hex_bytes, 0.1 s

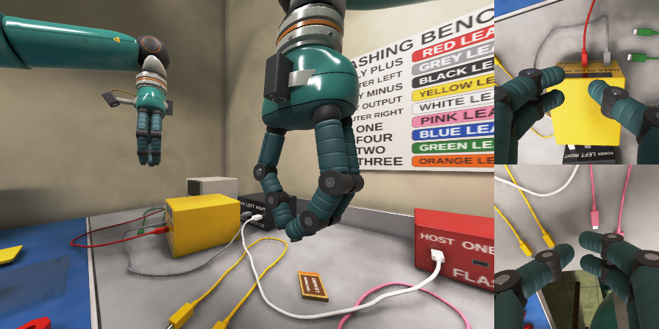R 44 50 157, -8 100 0, 63 5 -78, 4, tips 0 -11 146, 12 10 146, -12 10 147. L -206 -14 353, 3 100 -8, -44 9 89, 20, tips 0 19 145, 12 -18 146, -12 -18 146. Base. Head 36 0. Camera 186, 0 0 100, 100 0 0

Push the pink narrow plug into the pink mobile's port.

7D084C8137DF838732F7B800800800800800800800800800800800800800800800D7A800800800800800800800800800800800800800800
